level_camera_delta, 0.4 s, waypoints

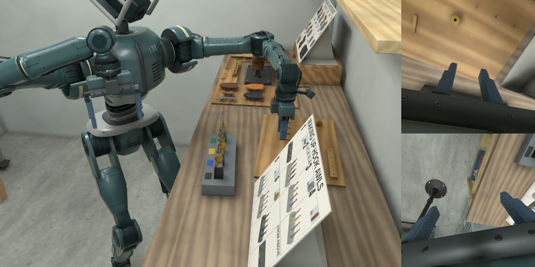R -230 450 901, 8 99 -12, 94 -4 34, 110. L 263 624 1126, -1 100 0, -3 0 -100, 40. Base. Camera 1565, -1 48 87, 100 2 0

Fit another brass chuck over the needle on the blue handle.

R500500500 L574545544500486499500
